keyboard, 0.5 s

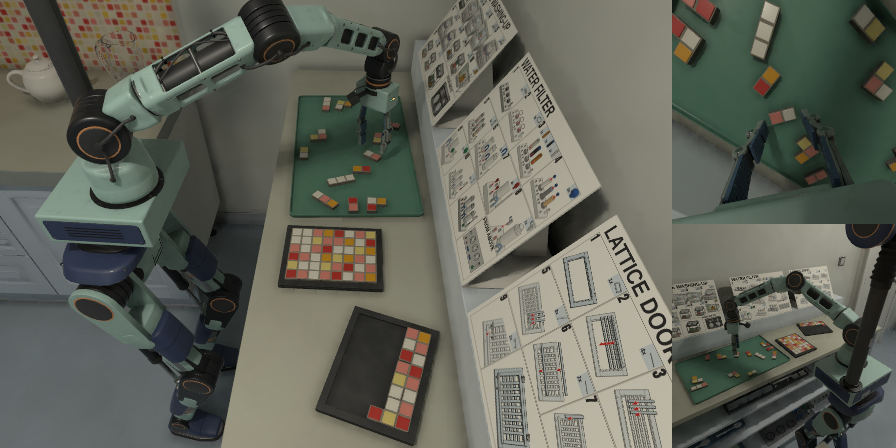R 109 776 1052, -1 100 0, -81 0 59, 58. Base. Camera 835, 1 73 69, 100 -1 0

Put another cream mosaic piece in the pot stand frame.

> d1 f14 s2
